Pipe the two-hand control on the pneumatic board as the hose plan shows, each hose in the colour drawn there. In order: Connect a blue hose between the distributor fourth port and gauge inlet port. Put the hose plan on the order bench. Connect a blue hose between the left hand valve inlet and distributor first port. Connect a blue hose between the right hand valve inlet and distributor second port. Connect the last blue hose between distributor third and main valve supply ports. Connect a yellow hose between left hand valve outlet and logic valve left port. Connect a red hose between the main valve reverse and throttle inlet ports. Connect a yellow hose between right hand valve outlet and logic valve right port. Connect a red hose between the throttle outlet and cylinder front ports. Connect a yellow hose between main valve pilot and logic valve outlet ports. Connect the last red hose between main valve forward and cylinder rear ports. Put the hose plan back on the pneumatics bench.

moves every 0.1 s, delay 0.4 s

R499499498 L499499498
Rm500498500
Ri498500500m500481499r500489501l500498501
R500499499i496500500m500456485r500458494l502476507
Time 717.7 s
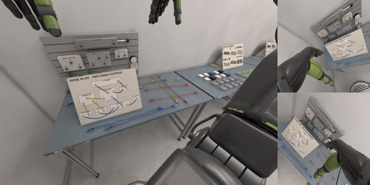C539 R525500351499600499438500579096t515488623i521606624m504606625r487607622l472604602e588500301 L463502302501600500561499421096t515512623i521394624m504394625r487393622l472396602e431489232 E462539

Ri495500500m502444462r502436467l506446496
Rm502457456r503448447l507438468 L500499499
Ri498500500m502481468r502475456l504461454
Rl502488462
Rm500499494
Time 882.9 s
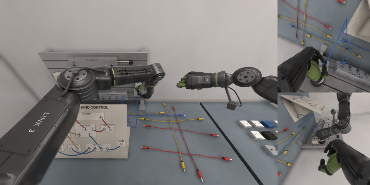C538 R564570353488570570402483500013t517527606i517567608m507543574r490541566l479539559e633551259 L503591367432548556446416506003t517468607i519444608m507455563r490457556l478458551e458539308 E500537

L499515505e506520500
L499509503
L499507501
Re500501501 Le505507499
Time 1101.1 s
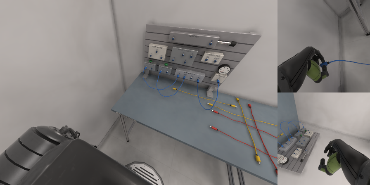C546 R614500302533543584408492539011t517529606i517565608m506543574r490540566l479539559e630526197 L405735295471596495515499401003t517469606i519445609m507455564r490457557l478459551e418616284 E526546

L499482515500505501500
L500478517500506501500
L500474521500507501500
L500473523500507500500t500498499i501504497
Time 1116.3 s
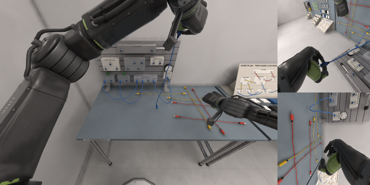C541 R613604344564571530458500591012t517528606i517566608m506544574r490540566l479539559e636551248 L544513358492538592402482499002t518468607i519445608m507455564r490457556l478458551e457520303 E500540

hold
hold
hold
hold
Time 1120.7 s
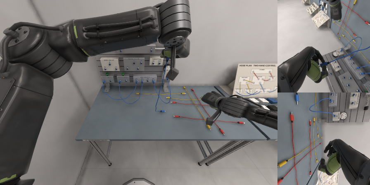C541 R613604345564571530457500590012t517528606i517566608m506544574r490540566l479539559e636551248 L535536353475555580403489478002t517467607i519445608m507455563r490457556l478458551e449516301 E500540

L462514498496490498500
L463514498495491498500
L463515499495491497500
L463515499495490497500t499496496i502508495m500499500r500499499
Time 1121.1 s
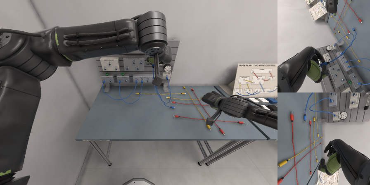C541 R613604345563571530457500590012t517528606i517566608m506544574r490540566l479539559e636551248 L519543352467560572407490466002t517467607i519445609m507455563r490457556l478458551e438518302 E500540

L463515499496490498500t499499498i501506497e477506495
L464514498496491498500
L464515498496491498500i501506496
L466520498496490496500r500501500
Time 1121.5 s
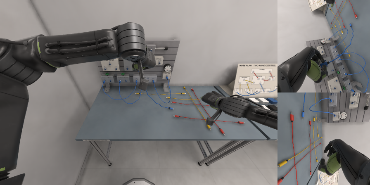C541 R613604345563571530457500590012t517528606i517566608m506544574r490540566l479539559e636551248 L503550352460567563412491454002t517467607i519445609m507455563r490457556l478458551e426522301 E500540

L469525498497489495500m500501501
L471527498497489495500
L473525497497490495500
L483515497499493497500
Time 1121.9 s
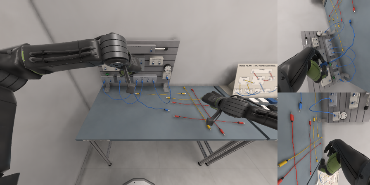C541 R613604345563571530457500590012t517528606i517566608m506544574r490540566l479539559e636551248 L488557351455571553419491442003t517468607i519445608m507455563r490456556l478458551e416526298 E500540

L494504498500497499500
L499499499
hold
hold
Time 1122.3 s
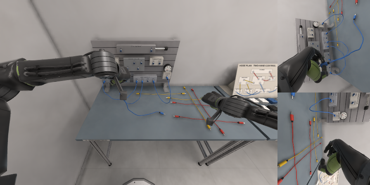C541 R613604345563571530457500590012t517528606i517566608m506544574r490540566l479539559e636551248 L476569350453577543428495431002t517468607i519445608m507456564r490457556l478458551e407533296 E500540

hold
L498499499
L498499500
hold
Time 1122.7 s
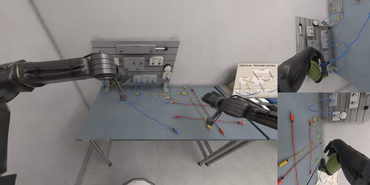C541 R613604345563571530457500590012t517528606i517566608m506544574r490540566l479539559e636551248 L476569350453577543429495430002t517468607i519445608m507456564r490457556l478458551e406534296 E500540

hold
hold
L487510498499496498500e492504496
L475522498498491495500
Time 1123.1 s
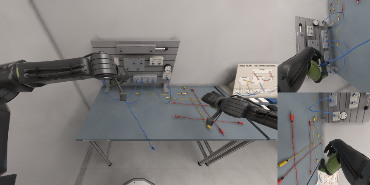C541 R613604345563571530457500590012t517528606i517566608m506544574r490540566l479539559e636551248 L475569350453577543429495430002t517468607i519445608m507456564r490457556l478458551e406534296 E500540

L469527498498489494500
L469527498498489494500
L470527498498489494500
L471527498498489494500
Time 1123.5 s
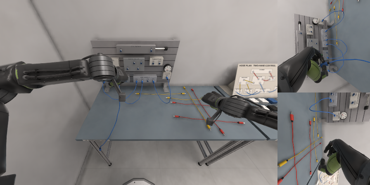C541 R613604345563571530457500590012t517528606i517566608m506544574r490540566l479539559e636551248 L472572350452578540432495427002t517468607i519445608m507456564r490457556l478458551e405534295 E500540

L472527497497489495500
L471527497497489495500e484512486
L470527498498489494500
L470526498498489494500
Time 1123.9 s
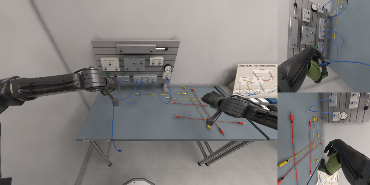C541 R613604345563571530457500590012t517528606i517566608m506544574r490540566l479539559e636551248 L461583349454583531443498418002t516468607i519445608m507456564r490457556l478458551e397542290 E500540

L471527497498489494500t501498498i501505498
L471528498498489494500
L475530497498490494500
L479532496499491494500
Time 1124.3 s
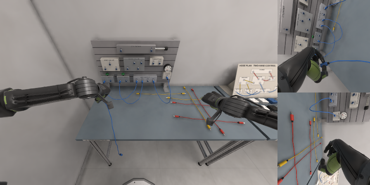C541 R613604345563571530457500590012t517528606i517566608m506544574r490540566l479539559e636551248 L449595348457588520457499410002t516468607i519445608m507456564r490457556l478458551e389548284 E500540

L481535496499491493500
L481535496499491493500e493511489
Re500499501 L481535497499491493500
L482534497499491493500
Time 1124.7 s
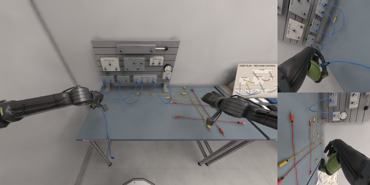C541 R613604345563571530457500590012t517528606i517566608m506544574r490540566l479539559e636551248 L437610347463592510473499404002t517468606i520445609m507456564r490457556l478458551e384554278 E500540

L481534496499491493500t500497498i500505497
L482536495499492493500t500498498
L486532497500495494500
L490529498500497495500
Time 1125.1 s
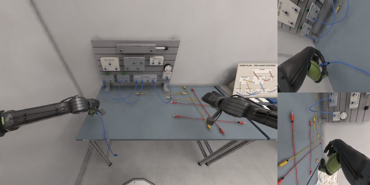C541 R613604345564571530457500590012t517528606i517566608m506544574r490540566l479539559e637551248 L430623346471596504484500401002t517468606i520445609m507456564r490457556l478458551e381559273 E500540

L494522499
L497515499500500498500
L499507499
hold
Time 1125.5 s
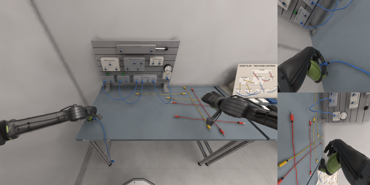C541 R613604345564571530457500590012t517528606i517566608m506544574r490540566l479539559e637551248 L423641345481598500496499400002t517467606i519445609m507456564r490457556l478458551e380565269 E500540

hold
L500499499
hold
L501500499
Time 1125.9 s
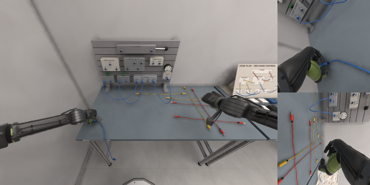C541 R613604345564571530457500590012t517528606i517566608m506544574r490540566l479539559e636551248 L421647344484599500496499400002t517468606i519445609m507456564r490457556l478458551e380567269 E500540

hold
L501499500
hold
hold
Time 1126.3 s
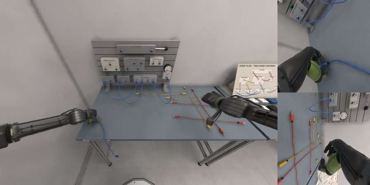C541 R613604345564571530457500590012t517528606i517566608m506544574r490540566l479539559e636551248 L422647344484599500496499400002t517468606i519445609m507456564r490457556l478458551e380567269 E500540

hold
hold
hold
hold
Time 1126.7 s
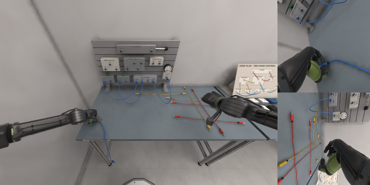C541 R613604345564571530457500590012t517528606i517566608m506544574r490540566l479539559e636551248 L422647345484599500496499400002t517468606i519445609m507456564r490457556l478458551e380567269 E500540

hold
hold
hold
hold
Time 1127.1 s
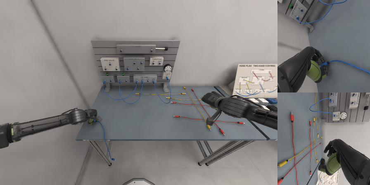C541 R613604345564571530457500590012t517528606i517566608m506544574r490540566l479539559e636551248 L422647345484599500496499400002t517468606i519445609m507456564r490457556l478458551e380567269 E500540

hold
hold
hold
hold
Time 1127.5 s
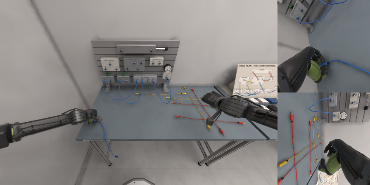C541 R613604345564571530457500590012t517528606i517566608m506544574r490540566l479539559e636551248 L422647345484599500496499400002t517468606i519445609m507456564r490457556l478458551e380567269 E500540

hold
hold
hold
hold
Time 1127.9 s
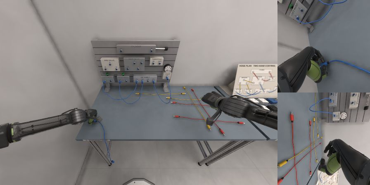C541 R613604345564571530457500590012t517528606i517566608m506544574r490540566l479539559e636551248 L422647345484599500496499400002t517468606i519445609m507456564r490457556l478458551e380567269 E500540

hold
hold
hold
hold
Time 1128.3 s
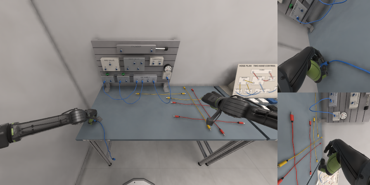C541 R613604345564571530457500590012t517528606i517566608m506544574r490540566l479539559e636551248 L422647345484599500496499400002t517468606i519445609m507456564r490457556l478458551e380567269 E500540

hold
hold
hold
hold
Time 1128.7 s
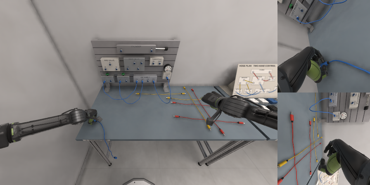C541 R613604345564571530457500590012t517528606i517566608m506544574r490540566l479539559e636551248 L422647345484599500496499400002t517468606i519445609m507456564r490457556l478458551e380567269 E500540

hold
hold
L500500499t501499500r500500501l501501501
Lt501500500i500504497m500500501
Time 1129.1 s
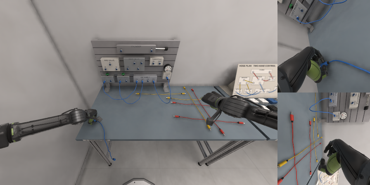C541 R613604345564571530457500590012t517528606i517566608m506544574r490540566l479539559e636551248 L422647345484599500496499400002t517468606i519445609m507456564r490457556l478458551e380567269 E500540

L500501499m500500502r500501502l501501502
L500502499t500500499m500500503r500501502
L500503499i501503498r500501502l500501502
L501503499m500500502
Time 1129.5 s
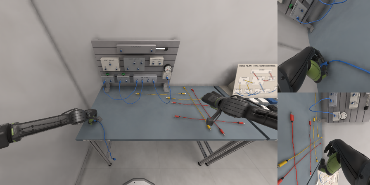C541 R613604345564571530457500590012t517528606i517566608m506544574r490540566l479539559e636551248 L422647345484599500496499400002t517468607i519445609m507456564r490457557l478458552e380567269 E500540

L501503498500500499500
L500503498
hold
L500503499t500498500i500504499m500500499
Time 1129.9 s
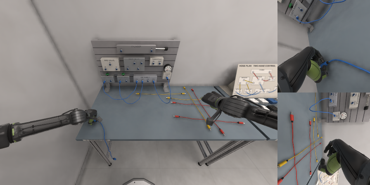C541 R613604345564571530457500590012t517528606i517566608m506544574r490540566l479539559e636551248 L422648345484599500496499400003t517468606i519445608m507456567r490459559l479460554e380568269 E500540

L500504499l500499499
Lr499499499
L499500500t501499499
L499500499
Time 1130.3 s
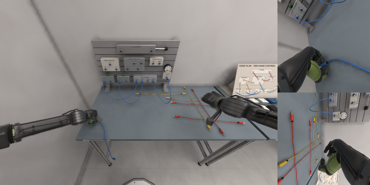C541 R613604345564571530457500590012t517528606i517566608m506544574r490540566l479539559e636551249 L422648345485599500496500400003t517468606i519445607m507456567r490459559l478460554e380568269 E500540

hold
hold
hold
hold
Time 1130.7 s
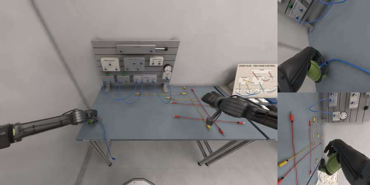C541 R613604345563571530457500590012t517528606i517566608m506544574r490540566l479539559e636551249 L422648345485599500496499400002t517468607i519445608m507456566r490458559l478459553e380568270 E500540

hold
L500500498501499506500
L500500498501499511500
L501500499500500513500
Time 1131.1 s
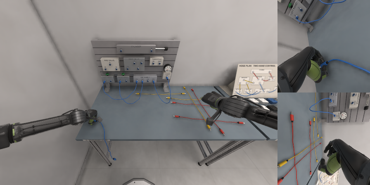C541 R613604345564571530457500590012t517528606i517566608m506544574r490540566l479539559e636551249 L422648345485599500496499400003t517468607i519445608m507456566r490458559l478459553e380568269 E500540

L501500499500500513500
L501500499501500513500
L500500498501500513500
L500500498500500513500
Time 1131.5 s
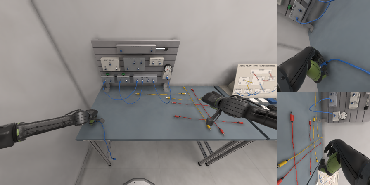C541 R613604345564571530457500590012t517528606i517566608m506544574r490540566l479539559e637551248 L422648345477597501497500400003t517468607i519445608m507456566r490458559l478459553e382569271 E500540

L500501499500500513500
L500501499500500513500
L500501499500500513500
L500501499500500513500e514504515
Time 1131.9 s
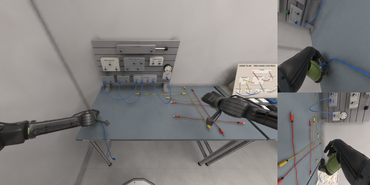C541 R613604345564571530457500590012t517528606i517566608m506544574r490540566l479539559e636551248 L422647345458591501497500400003t517468607i519445608m507456566r490458559l478459553e385571276 E500540

L500501498500500513500
L500501499501500513500
L500501499500500513500
L499501499500500508500
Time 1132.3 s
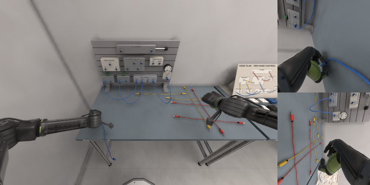C541 R613604345564571530457500590012t517528606i517566608m506544574r490540566l479539559e636551248 L421647345442581501497500400003t517468607i519445608m507456566r490458559l478459553e390573281 E500540

hold
hold
hold
Lt500499500i500502499
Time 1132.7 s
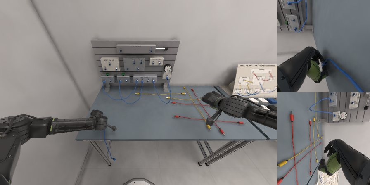C541 R613604345563571530457500590012t517528606i517566608m506544574r490540566l479539559e636551248 L421646345428570502497499400003t517468607i519445609m507456566r490458559l478459553e395575287 E500540

L499502499t499500500i500501500
L499503499t500503500i500498500
L499504499t501503501i500498500
Lt501502500
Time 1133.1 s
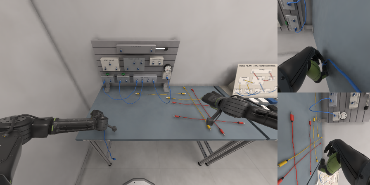C541 R613604345563571530457500590012t517528606i517566608m506544574r490540566l479539559e636551248 L421646345428569502497500400003t517468607i519445609m507456566r490458559l478459553e396576287 E500540

hold
Lt501498499i500501500m499501508r501502507l501502506
Lt501495498i500504498m499501506r501502506l501502505
Lt501492497i501507497m500500502r500501502l501501502
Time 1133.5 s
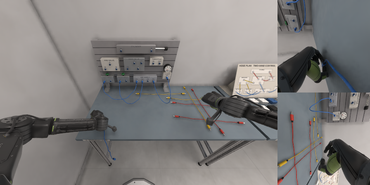C541 R613604345563571530457500590012t517528606i517566608m506544574r490540566l479539559e636551248 L421647345428569502497500400006t517471607i519444608m507456566r490458559l478459553e396576287 E500540

L500502498t501492497i501508496m500500497r500500497l500500498
Lt501494497l501500497
Lm500500497r500500497l501499498
Li502508495m500500497r500500497l501499498
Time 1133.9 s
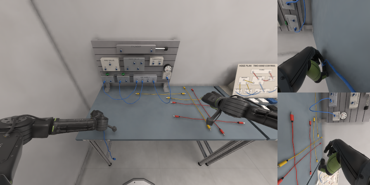C541 R613604345563571530457500590012t517528606i517566608m506544574r490540566l479539559e636551249 L421647345428569502497500400003t517469606i519444608m506457572r490460564l479461558e396576287 E500540

hold
Lm500500497r500499497l500500498
hold
hold
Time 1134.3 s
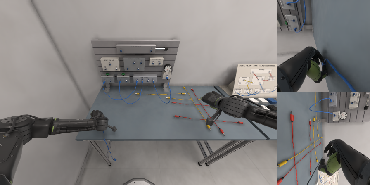C541 R613604345563571530457500590012t517528606i517566608m506544574r490540566l479539559e636551249 L421647345428569502497500400002t517467607i518443608m506457568r490460560l479460555e396576287 E500540

L500499499t500496497m500499498r499499499l500499499
L500495499t500494497i501510495
L499491499i502510494
L499489499t499497498i501508495m500499499r500499499l500499499
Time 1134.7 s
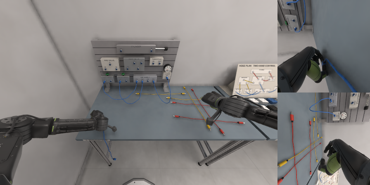C541 R613604345563571530457500590012t517528606i517566608m506544574r490540566l479539559e636551249 L421647345428569502497500400002t518467606i519443608m506457565r490459558l479460553e396576287 E500540

L499489499t499500499i501506497
L499490499
L499493499m500500501
hold
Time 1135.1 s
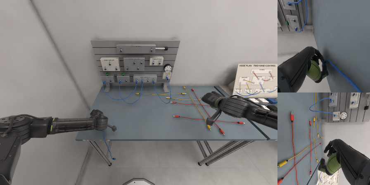C541 R613604345564571530457500590012t517528606i517566608m506544574r490540566l479539559e636551248 L421645344428569502497499400002t518467607i520443608m506456563r490458557l479459552e396575287 E500540

hold
hold
hold
hold
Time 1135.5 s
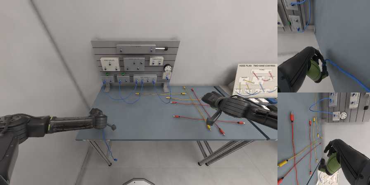C541 R613604345564571530457500590012t517528606i517566608m506544574r490540566l479539559e636551248 L421642344428569502497499400004t517468607i519444608m506455563r490457556l478458551e395574287 E500540

L499500499
hold
hold
L499499499
